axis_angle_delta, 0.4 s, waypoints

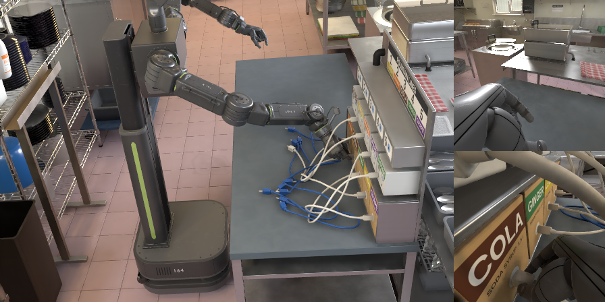R 726 -316 53, 65 12 -75, 2 -99 -14, 2, tips 11 30 104, 13 52 106, 6 38 53, -9 36 47, -18 35 42. L 445 355 229, 42 -50 -76, -77 -64 0, 17, tips 13 -19 104, 13 -60 105, 5 -37 62, -8 -34 56, -18 -33 50. Base. Camera 412 -1928 1178, -7 83 -55, 100 2 -9

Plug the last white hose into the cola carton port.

right position: -0.4 0.1 -0.1; rotation: 0.17 -0.38 0.91 0.5; gripper: 0.0; thumb: 0.6 2.5 -1.2; index: 0.5 -2.8 -1.3; middle: 0.0 0.0 0.0; ring: 0.0 -0.1 0.0; little: 0.0 0.0 0.0
left position: 0.1 0.0 -0.1; rotation: 0.55 0.83 -0.02 0.1; thumb: 0.0 0.0 0.0; index: 0.0 0.1 0.0; middle: 0.0 0.0 0.0; ring: 0.0 0.0 0.0; little: 0.0 0.0 0.1
base: 0.0 0.0 0.1
